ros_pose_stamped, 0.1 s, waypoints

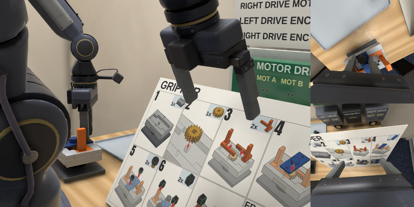R 352 -240 272, 42 0 -91, -1 -100 0, 110. L 377 235 101, 0 -1 -100, -62 -78 1, 39. Base. Camera -29 -571 379, 61 76 -22, 79 -62 1
right_pose: {position: {x: 0.3517, y: -0.2404, z: 0.2717}, orientation: {x: -0.976, y: 0.003, z: -0.218, w: 0.001}}
right_gripper: {position: 0.1100}
left_pose: {position: {x: 0.3765, y: 0.2353, z: 0.1009}, orientation: {x: 0.945, y: -0.328, z: 0.002, w: 0.005}}
left_gripper: {position: 0.0386}
base: {forward: 0.0000, left: 0.0000, turn_left: 0.000}

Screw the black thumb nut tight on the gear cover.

right_pose: {position: {x: 0.3518, y: -0.2403, z: 0.2717}, orientation: {x: -0.977, y: 0.005, z: -0.212, w: -0.001}}
left_pose: {position: {x: 0.3766, y: 0.2355, z: 0.1013}, orientation: {x: 0.992, y: -0.129, z: -0.001, w: 0.003}}
left_gripper: {position: 0.0396}
base: {forward: 0.0004, left: 0.0003, turn_left: 0.000}
